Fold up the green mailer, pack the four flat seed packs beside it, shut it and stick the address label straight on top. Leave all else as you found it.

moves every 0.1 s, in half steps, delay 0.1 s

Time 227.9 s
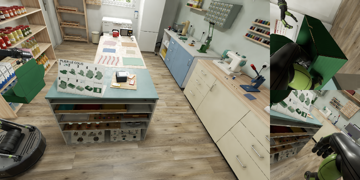C538 R323669351532591528569458558047t515516625i521577625m504578625r488578621l472580609e230673305 L300677471548587486507513599003t515472624i521454624m504453624r488451621l472395601e224657544

B500472500
B500478500
B499484501
B499490500
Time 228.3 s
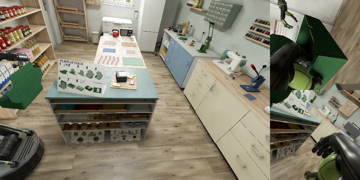C538 R325669337532591528569458558047t515516625i521577625m504578625r488578621l472580609e232673291 L302677458548587486507512599003t516472624i521454624m504453624r487451622l472395601e226657530

B500495500
B503494500
B506487500
B510476500
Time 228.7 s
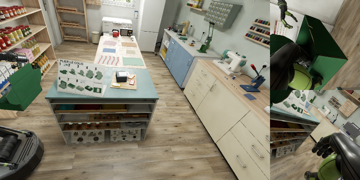C538 R325668335532591527569458559047t515516625i521577625m504578625r488578621l472580609e234673287 L302677455548587485507513599003t516472624i521454624m504453624r487451622l472395601e228657526

B515466501
B519458501
B521451501
B523446501
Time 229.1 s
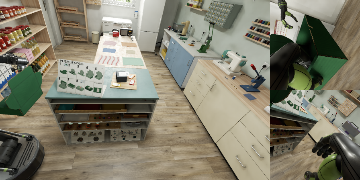C538 R336669320532591528569458558047t515516625i521577625m504578625r488578621l472580609e245673271 L312677440548587485507513599003t516472624i521454624m504453624r487451622l472395601e239658510

B525443501
B525441501
B525441501
B525442501
